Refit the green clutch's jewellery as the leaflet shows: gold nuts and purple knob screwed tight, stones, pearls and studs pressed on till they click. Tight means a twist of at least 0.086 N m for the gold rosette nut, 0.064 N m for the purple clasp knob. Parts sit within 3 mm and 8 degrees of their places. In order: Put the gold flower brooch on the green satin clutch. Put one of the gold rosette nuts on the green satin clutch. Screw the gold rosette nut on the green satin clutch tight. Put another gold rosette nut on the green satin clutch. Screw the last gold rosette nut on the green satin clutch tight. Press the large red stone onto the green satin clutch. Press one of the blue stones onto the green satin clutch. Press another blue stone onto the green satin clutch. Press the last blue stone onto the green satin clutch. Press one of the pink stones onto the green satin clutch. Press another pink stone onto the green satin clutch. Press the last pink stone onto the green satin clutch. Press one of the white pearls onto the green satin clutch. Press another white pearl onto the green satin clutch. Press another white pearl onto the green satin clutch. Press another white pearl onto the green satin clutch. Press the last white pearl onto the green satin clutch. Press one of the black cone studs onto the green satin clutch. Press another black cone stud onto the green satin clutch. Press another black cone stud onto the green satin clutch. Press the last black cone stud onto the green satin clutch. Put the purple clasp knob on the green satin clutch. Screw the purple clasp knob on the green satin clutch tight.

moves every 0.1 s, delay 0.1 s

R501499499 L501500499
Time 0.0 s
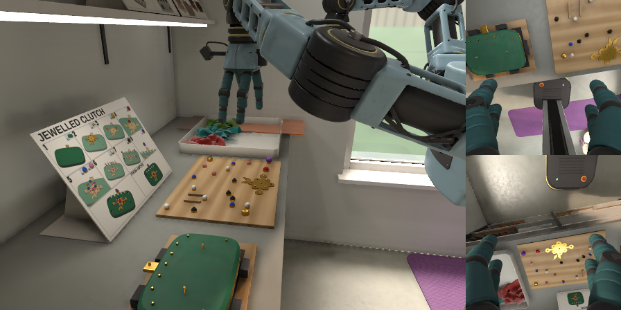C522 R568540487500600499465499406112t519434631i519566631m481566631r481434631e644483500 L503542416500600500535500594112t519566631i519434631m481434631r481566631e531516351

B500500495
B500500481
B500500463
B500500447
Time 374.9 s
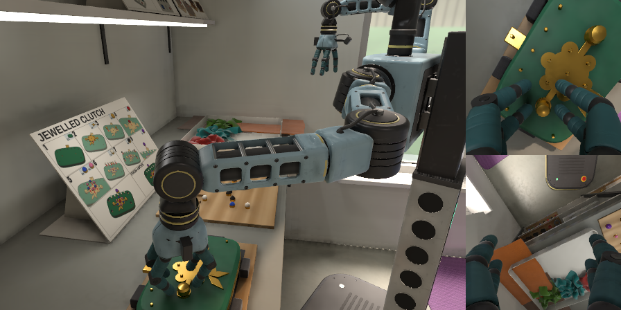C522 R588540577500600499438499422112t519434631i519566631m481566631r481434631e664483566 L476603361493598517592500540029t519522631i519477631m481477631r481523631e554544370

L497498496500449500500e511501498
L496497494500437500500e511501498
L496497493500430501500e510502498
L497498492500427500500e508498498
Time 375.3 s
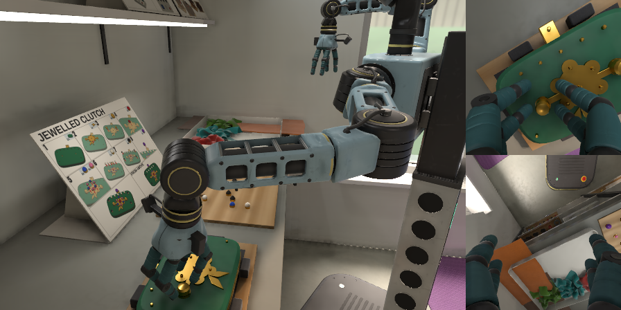C522 R588540577500600499438499422112t519434631i519566631m481566631r481434631e664483566 L474603359486598510557500582029t519523631i519477631m481478631r481523631e557544369

L499499491499426501500e505497498
L501499491500426500500e502496499
L502498491499426501500e498496500
L504499492500427500500e495496501
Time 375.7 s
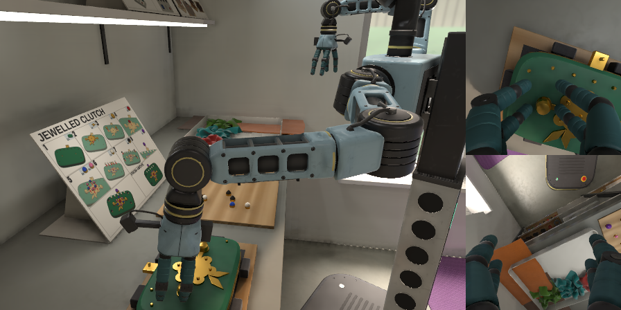C522 R588540577500600499438499422112t519434631i519566631m481566631r481434631e664483566 L474603356483598496479500598029t519523631i519477631m481478631r481523631e559543369

L506499493500427500500e492497502
L508499494500426500500e490498502
L509498495499426500500e488499503
L509499496499426500500e486499503
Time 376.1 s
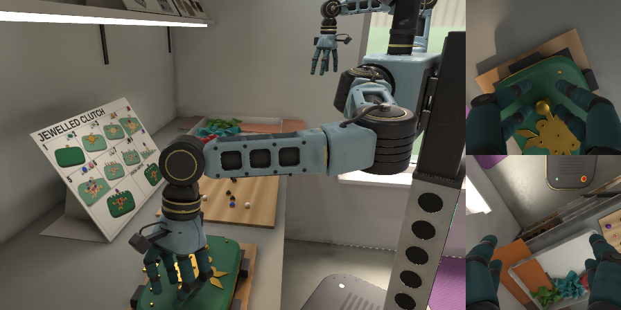C522 R588540577500600499438499422112t519434631i519566631m481566631r481434631e664482566 L475603353492599485414500551029t519523631i519477631m481478631r481523631e556542369

L510498498499426500500e486499504
L510499501499427500500e485500504
L510498503499427500500e486501504
L510500505500427500500e486502504
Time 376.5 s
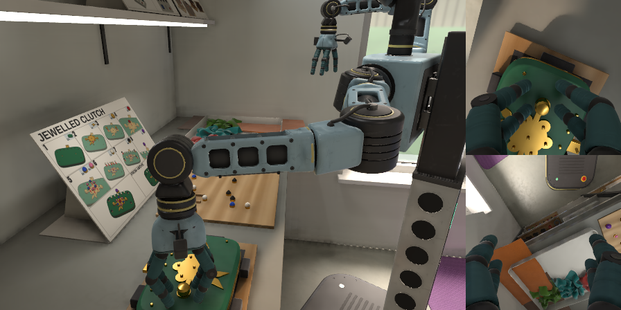C522 R588540577500600499438499422112t519434631i519566631m481566631r481434631e664483566 L479602352505598483404500471029t519523631i519477631m481478631r481523631e552542370

L509499507500426500500e488503504
L507499508500426500500e489502504
L506499509500426499500e491503504
L504499510500427500500e493504502
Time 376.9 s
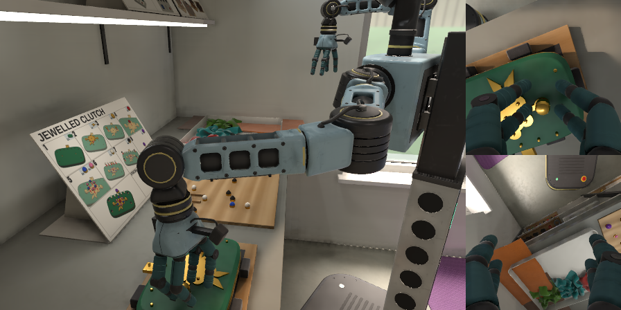C522 R588540577500600499438499422112t519434631i519566631m481566631r481434631e664483566 L481603355516598493457500410029t519523631i519477631m481478631r481523631e549543371

L502499510500427500500e496504501
L500500510500427500500e499505500
L498499509500426500500e502506500
L496500508501426500500e504507499
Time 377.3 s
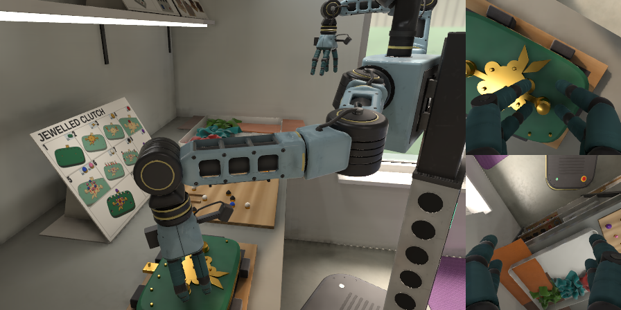C522 R588540577500600499438499422112t519434631i519566631m481566631r481434631e664483566 L481603358516598506536500407029t519523631i519477631m481478631r481523631e547544372

L494500506501426500500e507507499
L494501505501433500500e508507498
L495500503500444500500e509506498
L497500502500460500500
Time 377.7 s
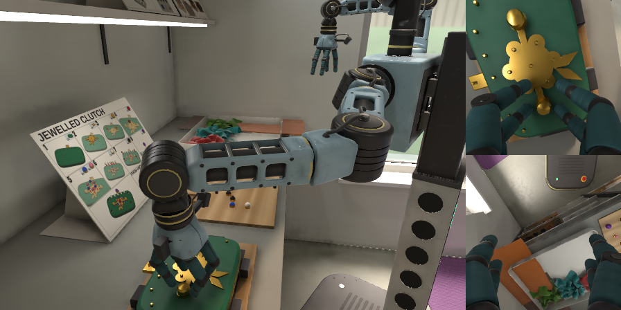C522 R588540577500600499438499422112t519434631i519566631m481566631r481434631e664483566 L479603360507598517592500461029t519523631i519477631m481478631r481523631e549546372

hold
hold
L501499501500497501500
hold
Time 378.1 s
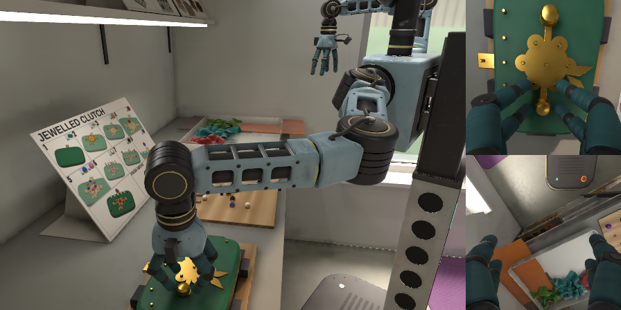C522 R588540577500600499438499422112t519434631i519566631m481566631r481434631e664483566 L478603361502598518599500487029t519523631i519477631m481478631r481523631e551547371

hold
L501499500
Lt500494500i500506500m500505500r500495500
hold
Lt500494500i500506500m500505500
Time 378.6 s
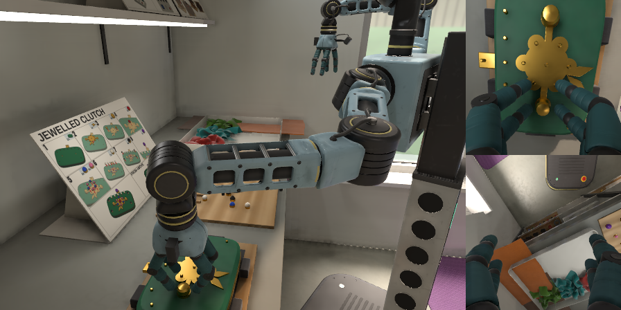C522 R588540577500600499438499422112t519434631i519566631m481566631r481434631e664483566 L478603361502598518599501487027t519521631i519478631m481478631r481522631e551547371

Lt500494500i500506500m500505500r500495500
Lt500494500i500506500m500505500r500496500
Lt500494500i500506500m500500499r500495500
Lt500494500i500506500m500500499r500501500
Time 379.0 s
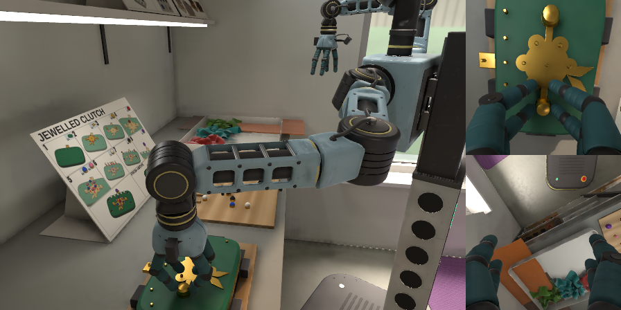C522 R588540577500600499438499422112t519434631i519566631m481566631r481434631e664483566 L478603361502598518599501487011t519513631i519486631m481483632r481517631e551547371

Lt500494500i500506500
Lt500494500i500506500
Lt500499499i500502499m500502500r500497499
Lt500497497i500506496m500507498r500491497
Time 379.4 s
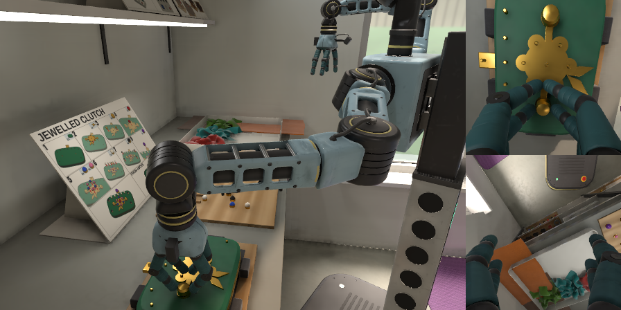C522 R588540577500600499438499422112t519434631i519566631m481566631r481434631e664483566 L478603361502598518599501487000t519506632i519492632m481482631r481518631e551547371

Lt500494496i500511494m500512496r500486495
Lt500493496i500512494m500513495r500486495
Lt500493497
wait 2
Lt500496499i500507497m500508498r500491497
Lt500497499i500506498m500506498r500492498
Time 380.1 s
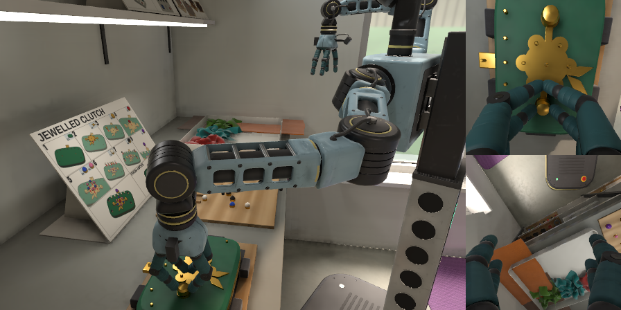C522 R588540577500600499438499422112t519434631i519566631m481566631r481434631e664483566 L478603361501598518599501487000t519506630i519494630m481484630r481515631e551547371

Li500506497
Li500506497m500507498
Lr500492497
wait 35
L502500500500509500500
L503500500500519500500
L505501499500534500500
L506501498500545499500e491496503
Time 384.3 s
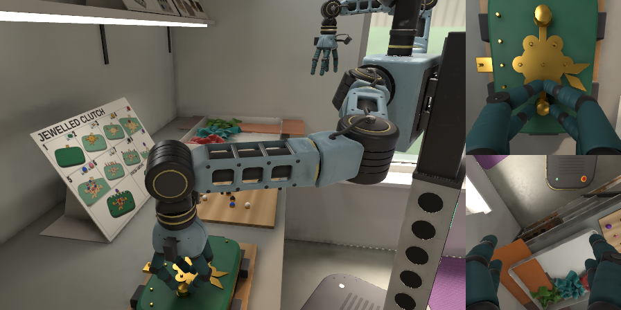C522 R588540577500600499438499422112t519434631i519566631m481566631r481434631e664483566 L479603361503598517597501476000t519506630i519494630m481484631r481515631e551547371

L507501497500553499500e491497503
L507501496500556499500e492497503
L507500494500558500500e494496501
L506500493500558500500e495496501
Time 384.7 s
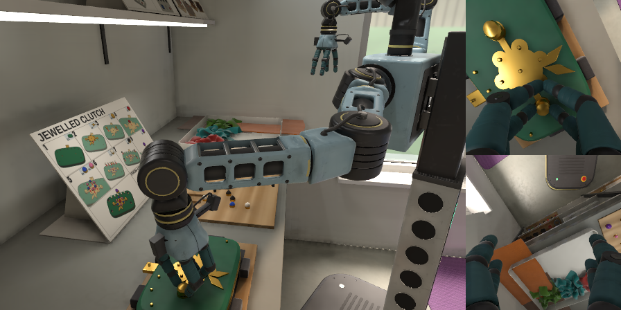C522 R588540577500600499438499422112t519434631i519566631m481566631r481434631e664483566 L481603359513598512569500427000t519506630i519494630m481484631r481515631e548546372

L504500493500558500500e496495500
L503500493500557499500e497494500
L502500493500557499500e499496500
L501500493500557499500e501496499
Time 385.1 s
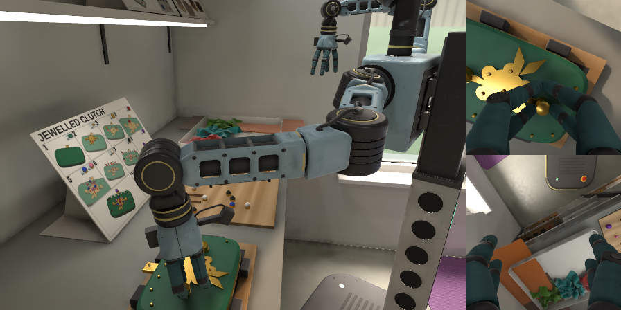C522 R588540577500600499438499422112t519434631i519566631m481566631r481434631e664483566 L482603357517598503511501401000t519506630i519494630m481484631r481515631e547544372

L499500493500558500500e504498499
L499500493499558500500e506498497
L497500494500557500500e507498498
L497501494499557500500e508498497
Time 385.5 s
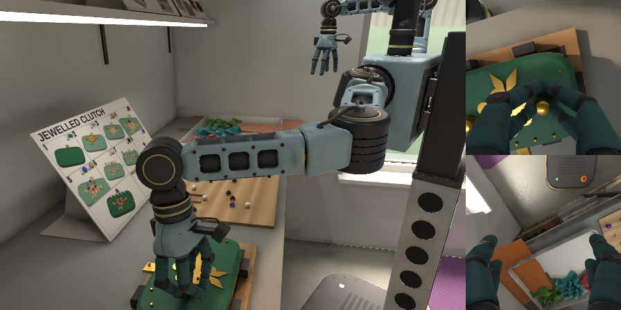C522 R588540577500600499438499422112t519434631i519566631m481566631r481434631e664483566 L481603354515598492449501414000t519506630i519494630m481484631r481515631e548543372

L495500495500557500500e509498497
L494500496500557500500e510498497
L494500497500557500500e510499497
L493500498500557500500e511499497
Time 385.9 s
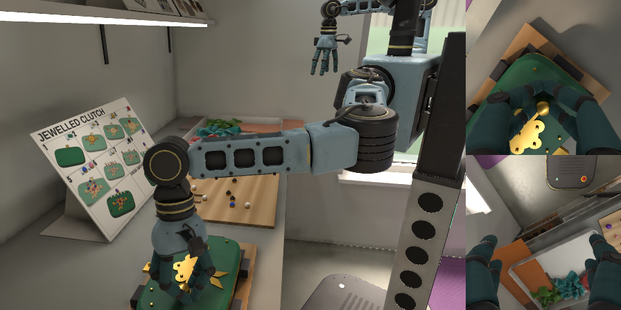C522 R588540577500600499438499422112t519434631i519566631m481566631r481434631e664483566 L479603353508598484408501462000t519506630i519494630m481484631r481515630e551543371

R501500500 L494501499500557501500e512499496
Re500501500 L494500500500557501500e512500497
L494500501499557501500e512500497
L494500502499557500500e510501498
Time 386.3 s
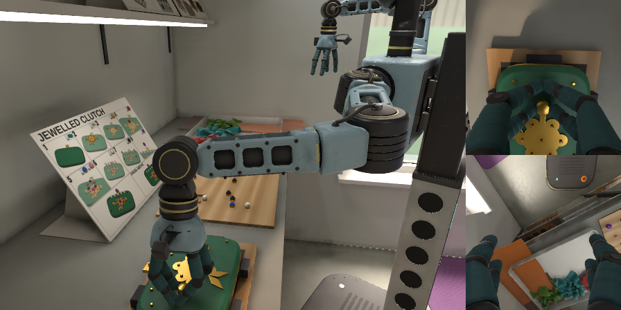C522 R588540578500600499438499422112t519434631i519566631m481566631r481434631e664484566 L477603353496598483403501524000t519506630i519494630m481484631r481515630e554542370

L494500504500558500500e508501498
L495500505500558500500e508502499
Re500500500 L496500506500557501500e508503499
L497500507500557501500e507502499
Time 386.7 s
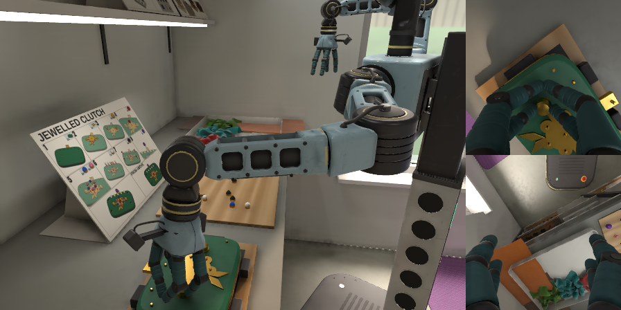C522 R588540578500600499438499422112t519434631i519566631m481566631r481434631e664483566 L474603354487598488437501578000t519506630i519494630m481484631r481515630e557543369

L499500507501557501500e505503499
L500500507501557500500e502503500
L501500507501557500500e499503500
L502499507500557501500e498503500
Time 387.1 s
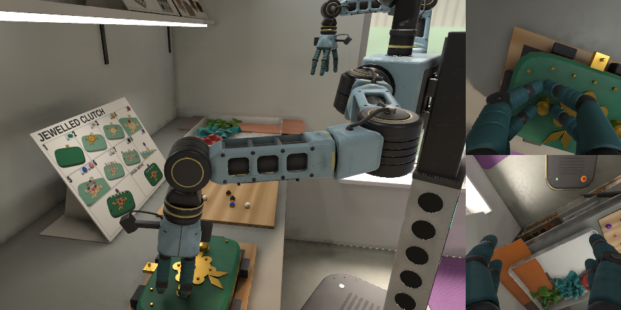C522 R588540577500600499438499422112t519434631i519566631m481566631r481434631e664483566 L473603356483598499496501600000t519506630i519494630m481484630r481515630e558543369

L503499507500557501500e496503501
L504500507500557501500e494503501
L505500506500557500500e492501502
L506500506500556500500e491501502
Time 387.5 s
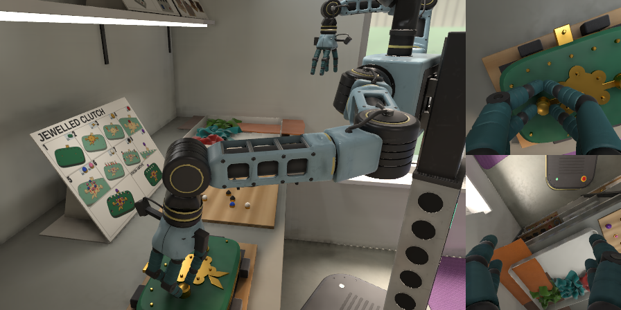C522 R588540577500600499438499422112t519434631i519566631m481566631r481434631e664483566 L474603359485598509557501583000t519506630i519494630m481484630r481515630e557544369

L506500505501549500500e491500502
L505500503501539500500e492500502
L504500502501524500500
L502500501500512500500
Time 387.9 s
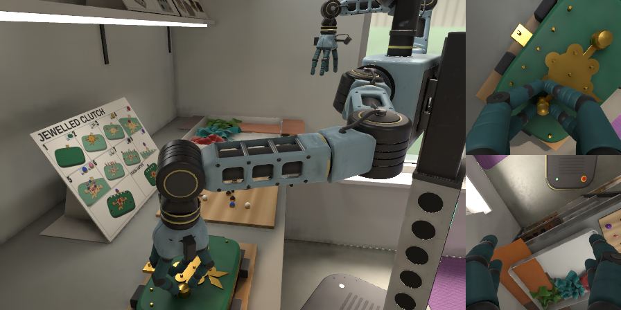C522 R588540577500600499438499422112t519434631i519566631m481566631r481434631e664483566 L476603360492598516590501543000t519506630i519494630m481484631r481515630e555544370

hold
hold
L501500500
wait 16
Li500505498m500506498r500493498
Lt500503500i500499499m500502499r500498499
Lt500512500i500489500m500496500r500505500
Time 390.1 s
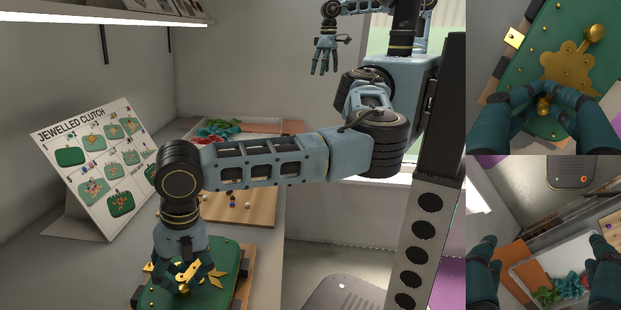C522 R588540577500600499438499422112t519434631i519566631m481566631r481434631e664483566 L476603361493598516593501536000t519506630i519493630m481484631r481515630e554544370

Lt500517501i500484501m500493501r500508501
Li500485501m500493501r500508501
hold
hold
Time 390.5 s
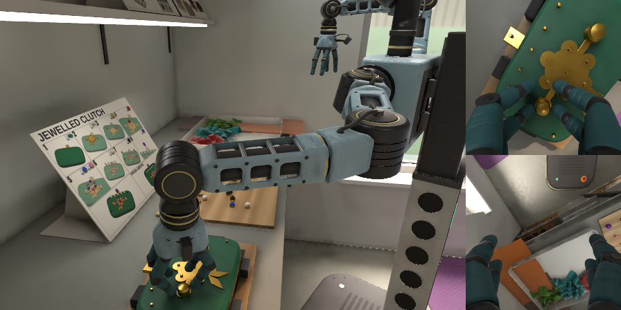C522 R588540577500600499438499422112t519434631i519566631m481566631r481434631e664483566 L476603360493598517593500537024t519521631i519481631m481479631r481521631e554544370

Lm500499500r500501500
L501499500500497500500
L500499500500487500500
L498498499500473500500
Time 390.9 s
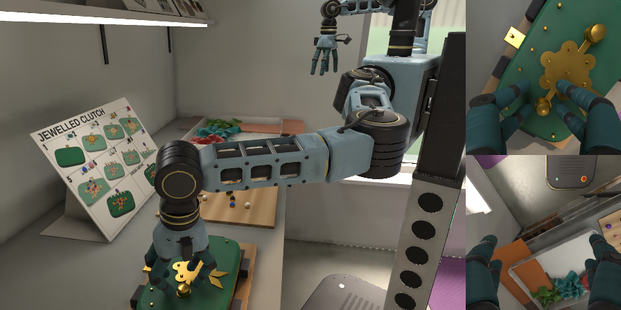C522 R588540577500600499438499422112t519434631i519566631m481566631r481434631e664483566 L476603360493598516592500538030t519523631i519476631m481476631r481524631e554544370

L497498497500456500500e509500498
L495497496500443500500e510501498
L496498493500434500500e510500498
L496498493500431501500e508499498
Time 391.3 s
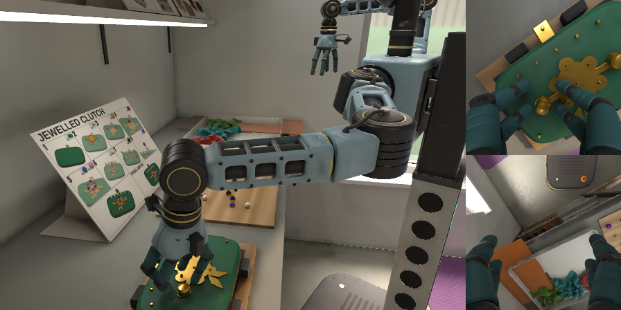C522 R588540577500600499438499422112t519434631i519566631m481566631r481434631e664483566 L475603359486598511564500577031t519523631i519476631m481476631r481524631e556544369

L498499492500430501500e507497499
L500500491500430501500e504497499
L502500491500430500500e500496500
L504500491500430500500e497497500
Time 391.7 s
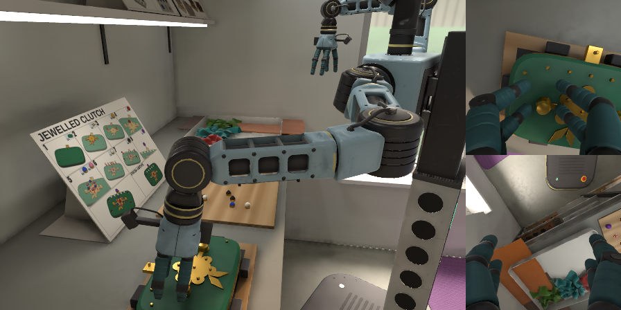C522 R588540577500600499438499422112t519434631i519566631m481566631r481434631e664482566 L474603356482598498491500600031t519523631i519476631m481476631r481524631e558543369

L505498493499430500500e494497501
L506499493499429500500e492496501
Re500501500 L508499495499429500500e490497502
L509500496500429500500e489499503
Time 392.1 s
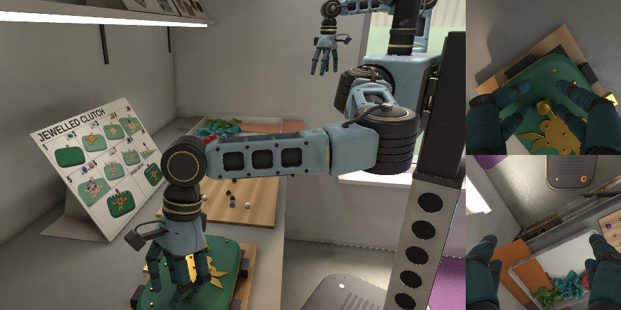C522 R588540577500600499438499422112t519434631i519566631m481566631r481434631e664483566 L475603353489598486423501564031t519523631i519476631m481476631r481524631e557542369

L510499498500430500500e488499503
L510500499500430500500e487501504
L510502501499430500500e486502504
L509502502499433500500e487501504
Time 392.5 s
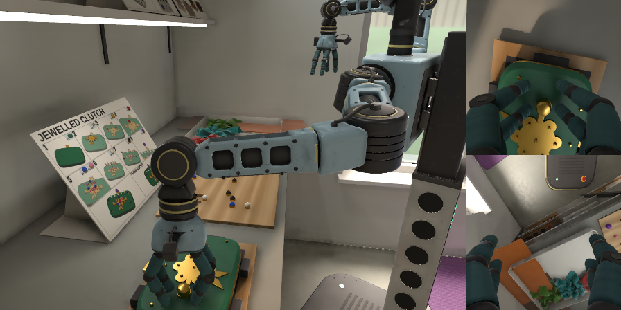C522 R588540577500600499438499422112t519434631i519566631m481566631r481434631e664483566 L478603352502599483400501491031t519523631i519476631m481476631r481524631e554542370

L507502503499443500500e488500503
L506501503500457500500e491501502
L504500502500474500500
hold
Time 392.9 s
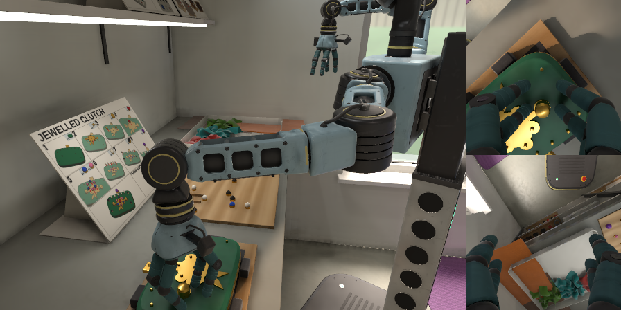C522 R588540577500600499438499422112t519434631i519566631m481566631r481434631e664484566 L480604353512598487424500435031t519523631i519476631m481477631r481524631e550542371

hold
hold
hold
L501499501t500494500i500505500m500505500r500495500
L501498502
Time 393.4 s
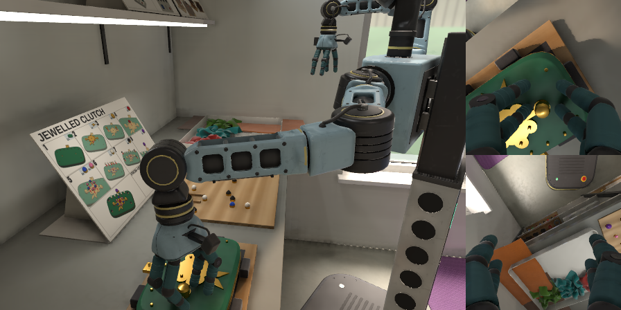C522 R588540577500600499438499422112t519434631i519566631m481566631r481434631e664484566 L481604353513598488429500430030t519523631i519476631m481477631r481524631e549543371

Lt500494500i500505500m500505500r500495500
Lt500494500i500505500m500505500r500495500
Lt500494500i500505500m500505500r500495500
Lt500494500i500505500m500501500r500499500
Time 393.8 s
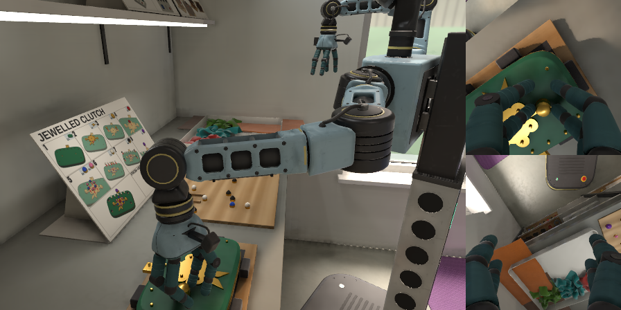C522 R588540577500600499438499422112t519434631i519566631m481566631r481434631e664484566 L481604354513598488429500430016t519515631i519482631m481482631r481518631e549542371

Lt500494499i500505500
Lt500494499i500505500
Lt500495500i500505500
Lt500496500i500505500
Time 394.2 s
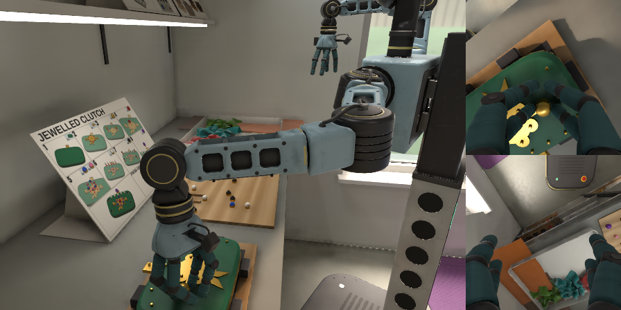C522 R588540577500600499438499422112t519434631i519566631m481566631r481434631e664484566 L481604354513598488429500430003t519508631i519488631m481482632r481518632e549542371

Li500505500
Li500505500
Li500501499m500503499r500497499
Lt500495498i500507496m500510497r500490497
Lt500489495i500516492m500518493r500482493
Lt500484491i500524486m500526488r500474488
